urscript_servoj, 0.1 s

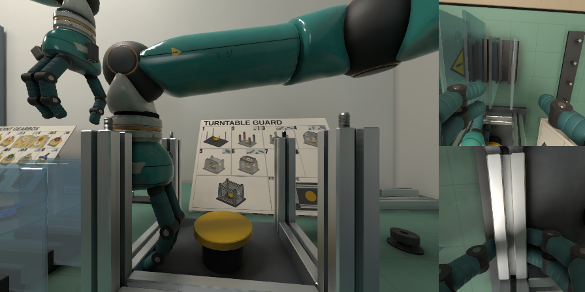R joints 119 18 -83 92 -85 81 9, 373 133 31, 1 0 -100, 0 -100 0, 24, tips 0 -21 145, 12 20 146, -12 20 146. L joints 139 90 -95 105 -64 98 43, 448 314 235, 0 0 -100, 100 1 0, 56, tips 0 37 145, 12 -35 146, -12 -36 147. Torso joints 418. Base. Head 6 0. Camera 190 9 172, 100 10 0, 10 -100 0
servoj([2.0825, 0.3104, -1.4481, 1.6108, -1.4748, 1.4161, 0.1629]) # right
rq_move(207) # right
set_thumb([0.000, -0.021, 0.145]) # right
set_index([0.012, 0.020, 0.146]) # right
set_middle([-0.012, 0.020, 0.146]) # right
servoj([2.4220, 1.5784, -1.6619, 1.8265, -1.1201, 1.7071, 0.7472]) # left
rq_move(143) # left
set_thumb([0.000, 0.037, 0.145]) # left
set_index([0.012, -0.035, 0.146]) # left
set_middle([-0.012, -0.036, 0.147]) # left
set_torso([0.418])
set_base([0.000, 0.000, 0.0000])
set_head([0.0974, 0.0018])

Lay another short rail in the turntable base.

servoj([2.0819, 0.3112, -1.4475, 1.6110, -1.4736, 1.4160, 0.1618]) # right
set_thumb([0.000, -0.022, 0.145]) # right
set_index([0.012, 0.021, 0.146]) # right
set_middle([-0.012, 0.021, 0.146]) # right
servoj([2.4228, 1.5784, -1.6615, 1.8261, -1.1199, 1.7079, 0.7472]) # left
rq_move(142) # left
set_middle([-0.012, -0.035, 0.147]) # left
set_base([0.000, 0.000, 0.0002])
